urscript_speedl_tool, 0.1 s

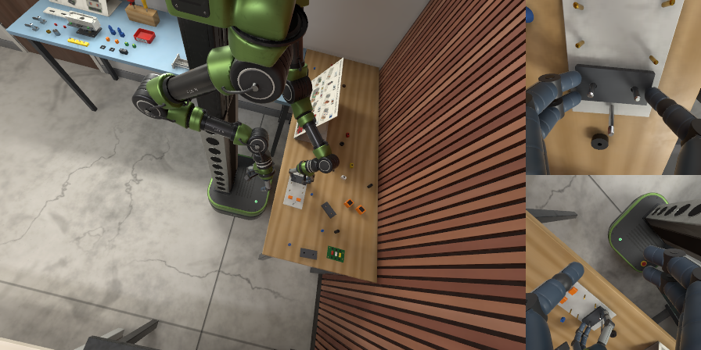R 71 868 345, -12 99 -2, -62 -6 78, 60, tips 0 -39 146, 12 38 146, -12 38 147. L 308 1040 443, 1 100 1, -96 1 27, 64, tips 0 41 145, 12 -40 146, -12 -41 147. Base. Camera 1069, 10 91 40, 99 -11 0

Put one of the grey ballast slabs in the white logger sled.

speedl(in_tool([0.000, 0.000, 0.000, 0.00, 0.00, 0.00]), a=5) # right
rq_move(135) # right
set_thumb([0.000, 0.000, 0.000]) # right
set_index([0.000, 0.000, 0.000]) # right
set_middle([0.000, 0.000, 0.000]) # right
speedl(in_tool([0.000, 0.000, 0.000, 0.00, 0.00, 0.00]), a=5) # left
rq_move(103) # left
set_thumb([0.000, 0.000, 0.000]) # left
set_index([0.000, -0.017, -0.002]) # left
set_middle([0.000, -0.015, 0.000]) # left
set_base([0.000, 0.000, 0.00])
